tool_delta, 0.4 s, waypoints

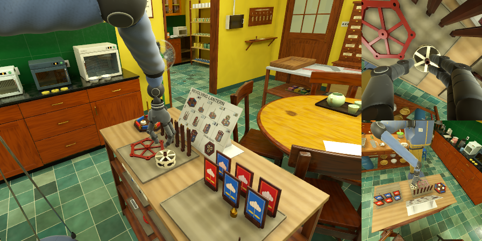R -120 558 883, 1 100 -2, 92 -2 -39, 35, tips 0 -29 177, 15 28 178, -15 28 178. Base. Camera 679, -2 45 89, 100 5 0

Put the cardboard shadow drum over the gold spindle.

R486511509500500500499t500499500i500501500m500500500 B500500500
